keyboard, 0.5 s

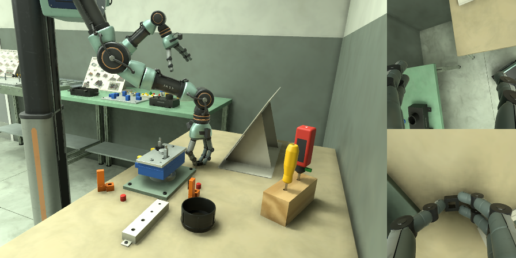R 38 399 954, -1 100 0, 79 1 61, 18, tips 0 -17 145, 12 17 147, -12 18 146. L -64 79 1449, 47 88 6, -53 33 -78, 126, tips 0 76 145, 12 -74 147, -12 -74 147. Base. Camera 418, 1 28 96, 100 -5 0

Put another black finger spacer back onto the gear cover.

R> a24 r84 s35 e22 x15
